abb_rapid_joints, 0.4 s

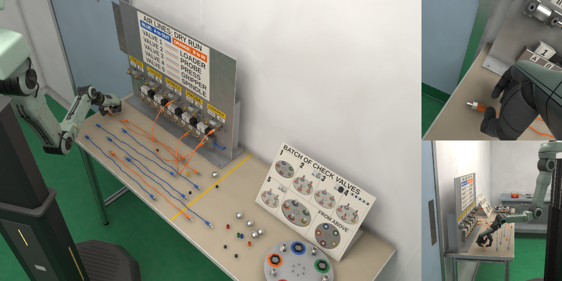R joints -6 9 86 -19 -61 47, 653 26 29, 10 14 -98, 83 -56 0, 11, tips 22 35 129, 23 78 131, 8 53 90, -14 48 79. Torso joints 792. Base. Camera -844 -903 1464, 69 18 -70, 25 -97 0
MoveAbsJ [-6.0,8.6,86.3,-18.7,-61.2,47.4], vmax, fine, tool0;
g_MoveTo 10.6;
Set_thumb [22.4,35.4,128.9];
Set_index [23.2,77.7,130.7];
Set_middle [7.5,52.6,89.9];
Set_ring [-13.6,48.5,79.3];
Set_torso [792.1];
Set_base [0.0,0.0,0.0];

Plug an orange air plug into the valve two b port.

MoveAbsJ [-7.0,9.3,83.9,-19.6,-60.1,49.0], vmax, fine, tool0;
g_MoveTo 10.1;
Set_thumb [22.5,35.5,128.9];
Set_index [22.9,77.6,130.7];
Set_middle [7.4,52.7,90.0];
Set_ring [-13.4,48.2,78.7];
